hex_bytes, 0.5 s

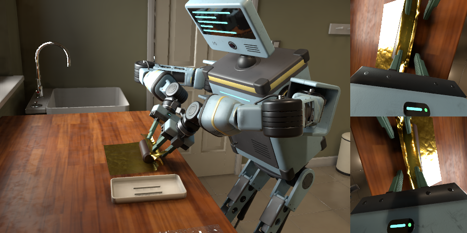R -62 451 1195, -39 75 -54, -80 -57 -22, 32. L -36 455 1091, -61 74 27, 79 58 21, 32. Camera 495, 1 29 96, 100 -4 0

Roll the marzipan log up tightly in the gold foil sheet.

7EC8158257F47FD7F9BF87F77DE81A800800800BED
